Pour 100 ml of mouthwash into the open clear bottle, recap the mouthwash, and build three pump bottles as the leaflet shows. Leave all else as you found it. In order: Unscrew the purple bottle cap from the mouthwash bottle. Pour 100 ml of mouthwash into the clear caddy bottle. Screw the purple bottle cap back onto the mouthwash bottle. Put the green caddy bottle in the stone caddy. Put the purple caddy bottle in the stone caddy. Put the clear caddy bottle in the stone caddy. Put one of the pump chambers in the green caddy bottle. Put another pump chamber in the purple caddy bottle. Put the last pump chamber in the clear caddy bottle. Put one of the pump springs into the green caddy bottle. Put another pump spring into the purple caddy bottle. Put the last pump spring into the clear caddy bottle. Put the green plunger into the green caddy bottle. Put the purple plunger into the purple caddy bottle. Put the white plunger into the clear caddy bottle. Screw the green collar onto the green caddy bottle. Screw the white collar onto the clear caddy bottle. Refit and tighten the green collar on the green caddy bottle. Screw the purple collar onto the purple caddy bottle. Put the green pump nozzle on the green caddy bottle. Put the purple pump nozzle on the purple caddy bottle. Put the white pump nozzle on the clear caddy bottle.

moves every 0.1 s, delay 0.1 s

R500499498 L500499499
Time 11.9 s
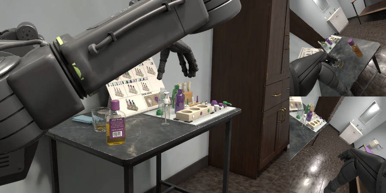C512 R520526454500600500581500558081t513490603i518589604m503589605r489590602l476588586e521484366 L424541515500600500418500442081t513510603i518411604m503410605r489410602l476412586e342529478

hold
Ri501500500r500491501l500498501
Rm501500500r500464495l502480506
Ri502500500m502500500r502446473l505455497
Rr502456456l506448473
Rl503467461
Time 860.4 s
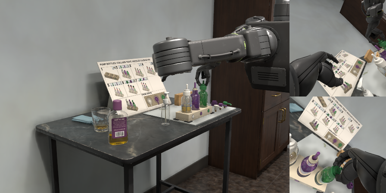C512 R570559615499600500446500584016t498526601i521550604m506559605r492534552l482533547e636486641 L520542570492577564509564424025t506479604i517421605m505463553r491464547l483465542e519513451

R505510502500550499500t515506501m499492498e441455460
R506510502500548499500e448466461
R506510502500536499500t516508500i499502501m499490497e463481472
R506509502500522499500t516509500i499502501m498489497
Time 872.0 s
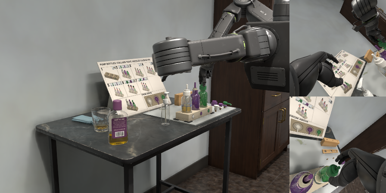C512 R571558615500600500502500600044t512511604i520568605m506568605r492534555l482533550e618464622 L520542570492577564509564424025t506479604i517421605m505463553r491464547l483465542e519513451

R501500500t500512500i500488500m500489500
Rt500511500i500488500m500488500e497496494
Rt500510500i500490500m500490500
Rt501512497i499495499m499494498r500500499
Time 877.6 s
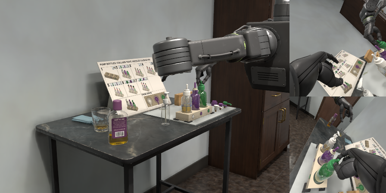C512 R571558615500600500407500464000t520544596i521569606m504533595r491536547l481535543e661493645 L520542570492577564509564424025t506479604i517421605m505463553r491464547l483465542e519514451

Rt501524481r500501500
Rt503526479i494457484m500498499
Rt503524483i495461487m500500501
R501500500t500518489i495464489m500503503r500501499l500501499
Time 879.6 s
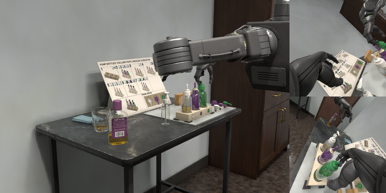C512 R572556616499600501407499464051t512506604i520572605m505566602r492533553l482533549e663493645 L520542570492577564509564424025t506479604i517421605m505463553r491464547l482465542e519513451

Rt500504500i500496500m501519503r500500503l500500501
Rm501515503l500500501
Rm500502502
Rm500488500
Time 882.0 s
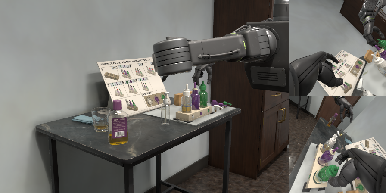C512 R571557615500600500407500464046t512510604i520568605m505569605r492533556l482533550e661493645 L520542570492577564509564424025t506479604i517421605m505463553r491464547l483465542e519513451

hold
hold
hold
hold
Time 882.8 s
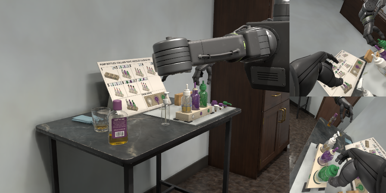C512 R571557615500600500407500464046t512510604i520568605m505569605r492533556l482533550e661493645 L520542570492577564509564424025t506479604i517421605m505463553r491464547l483465542e519513451

hold
hold
hold
hold
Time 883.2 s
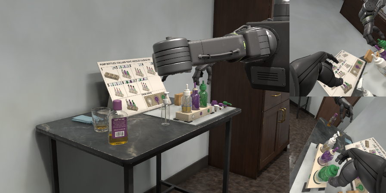C512 R571557615500600500407500464046t512510604i520568605m505569605r492533556l482533550e661493645 L520542570492577564509564424025t506479604i517421605m505463553r491464547l483465542e519513451

hold
hold
hold
hold
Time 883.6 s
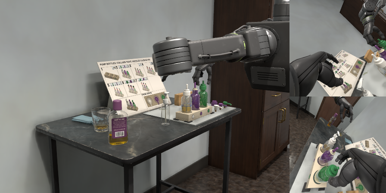C512 R571557615500600500407500464046t512510604i520568605m505569605r492533556l482533550e661493645 L520542570492577564509564424025t506479604i517421605m505463553r491464547l483465542e519513451

hold
hold
hold
hold
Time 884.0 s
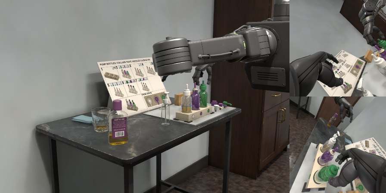C512 R571557615500600500407500464046t512510604i520568605m505569605r492533556l482533550e661493645 L520542570492577564509564424025t506479604i517421605m505463553r491464547l483465542e519513451

hold
hold
hold
hold
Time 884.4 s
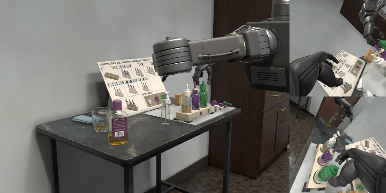C512 R571557615500600500407500464046t512510604i520568605m505569605r492533556l482533550e661493645 L520542570492577564509564424025t506479604i517421605m505463553r491464547l483465542e519513451

hold
hold
hold
hold
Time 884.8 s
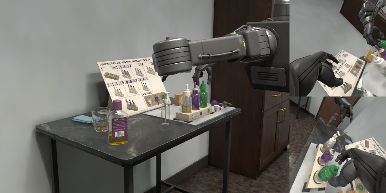C512 R571557615500600500407500464046t512510604i520568605m505569605r492533556l482533550e661493645 L520542570492577564509564424025t506479604i517421605m505463553r491464547l483465542e519513451

hold
hold
hold
hold
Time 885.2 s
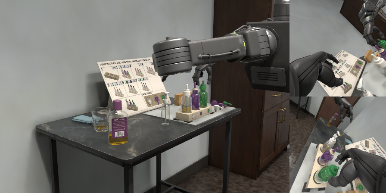C512 R571557615500600500407500464046t512510604i520568605m505569605r492533556l482533550e661493645 L520542570492577564509564424025t506479604i517421605m505463553r491464547l483465542e519513451

hold
hold
hold
hold
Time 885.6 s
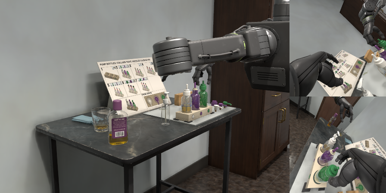C512 R571557615500600500407500464046t512510604i520568605m505569605r492533556l482533550e661493645 L520542570492577564509564424025t506479604i517421605m505463553r491464547l483465542e519513451

hold
hold
hold
hold
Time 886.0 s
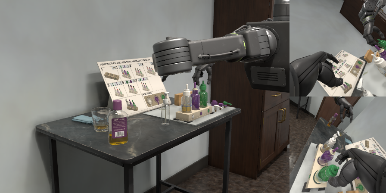C512 R571557615500600500407500464046t512510604i520568605m505569605r492533556l482533550e661493645 L520542570492577564509564424025t506479604i517421605m505463553r491464547l483465542e519513451

hold
hold
hold
hold
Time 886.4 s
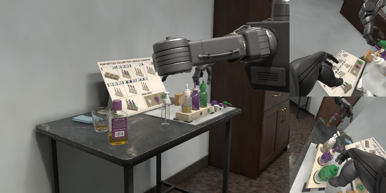C512 R571557615500600500407500464046t512510604i520568605m505569605r492533556l482533550e661493645 L520542570492577564509564424025t506479604i517421605m505463553r491464547l483465542e519513451

hold
hold
hold
hold
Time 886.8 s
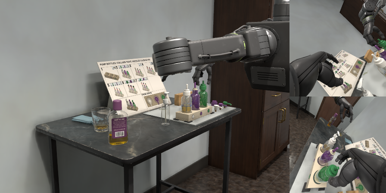C512 R571557615500600500407500464046t512510604i520568605m505569605r492533556l482533550e661493645 L520542570492577564509564424025t506479604i517421605m505463553r491464547l483465542e519513451

hold
hold
hold
hold
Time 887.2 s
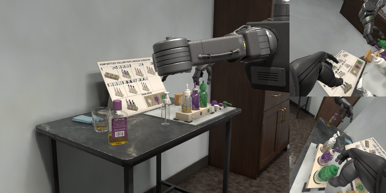C512 R571557615500600500407500464046t512510604i520568605m505569605r492533556l482533550e661493645 L520542570492577564509564424025t506479604i517421605m505463553r491464547l483465542e519513451

hold
hold
hold
hold
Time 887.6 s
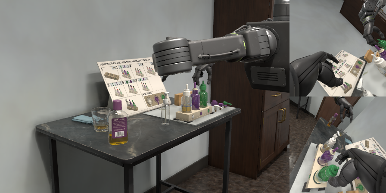C512 R571557615500600500407500464046t512510604i520568605m505569605r492533556l482533550e661493645 L520542570492577564509564424025t506479604i517421605m505463553r491464547l483465542e519513451

hold
hold
hold
hold
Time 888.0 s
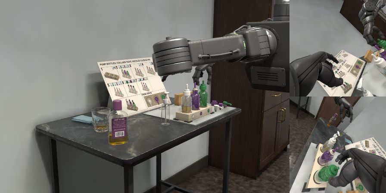C512 R571557615500600500407500464046t512510604i520568605m505569605r492533556l482533550e661493645 L520542570492577564509564424025t506479604i517421605m505463553r491464547l483465542e519513451

hold
R501501500t500501500
R501508500t501504500i500498500m500499500
R501514500500502500500t501512499i500494499m500495499r500501498l500500498
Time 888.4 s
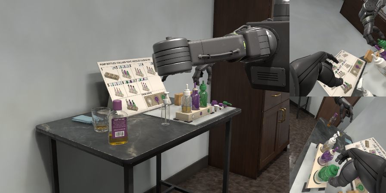C512 R571558615500600501407500464045t512511604i520568605m505569605r492533556l482533550e660493645 L520542570492577564509564424025t506479604i517421605m505463553r491464547l483465542e519513451

R501514499499509500500t500501500i500499500m500499500r500501500l501500500
R502509499500520500500t500497500
R502504499500535500500i500503501r500500501l500500501
R501500499500547500500e492501501
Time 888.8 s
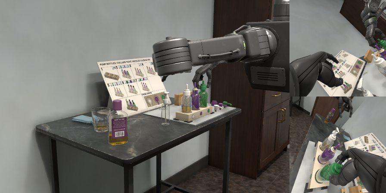C512 R571562615501600500402501482043t513512604i520567605m505567605r492534556l483533550e660494645 L520542570492577564509564424025t506479604i517421605m505463553r491464547l483465542e519513451

R500498500500556501500
R499497500501560502500
R499498500501561502500e459501500
R499498500501562502500e446487495
